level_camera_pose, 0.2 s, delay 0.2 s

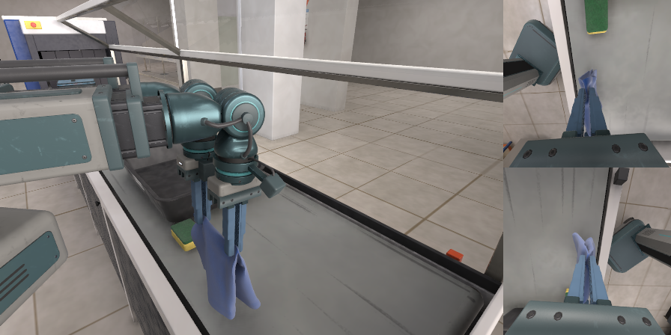R -35 338 395, -6 100 -4, -79 -7 -60, 7. L -105 338 488, -5 100 -4, 79 6 61, 7. Camera 529, 0 42 91, 100 1 0
R491585349494600496421493440007 L474585372495600496579506561007

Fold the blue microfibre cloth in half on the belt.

R491594349495600496421493440006 L474594372495600496579506561007
